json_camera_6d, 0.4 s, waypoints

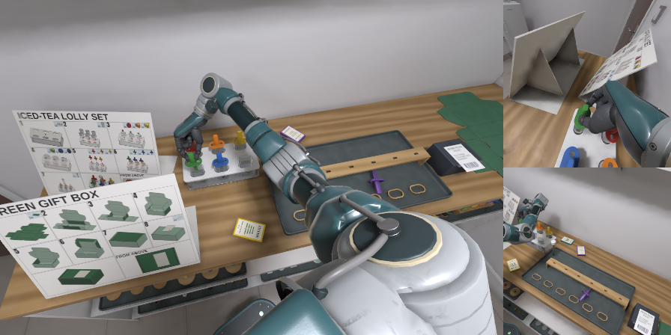R -191 -37 706, 5 87 49, -99 12 -12, 4, tips 16 33 124, 16 60 125, 7 45 63, -10 43 56, -22 42 51. Base. Head -34 54. Camera 1590, 0 -58 -82
{"arm": {"position": [-0.191, -0.037, 0.706], "rotation": [0.159, 0.479, -0.863, -0.986, 0.120, -0.116], "gripper": 0.004, "thumb": [0.016, 0.033, 0.124], "index": [0.016, 0.060, 0.125], "middle": [0.007, 0.045, 0.063], "ring": [-0.010, 0.043, 0.056], "little": [-0.022, 0.042, 0.051]}, "base": [0.000, 0.000, 0.000], "head": [-0.601, 0.950]}

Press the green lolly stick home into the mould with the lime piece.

{"arm": {"position": [-0.189, -0.030, 0.716], "rotation": [0.181, 0.474, -0.862, -0.982, 0.138, -0.130], "gripper": 0.000, "thumb": [0.018, 0.051, 0.118], "index": [0.019, 0.043, 0.119], "middle": [0.007, 0.045, 0.063], "ring": [-0.011, 0.042, 0.056], "little": [-0.021, 0.042, 0.051]}, "base": [0.000, 0.000, 0.000], "head": [-0.601, 0.950]}
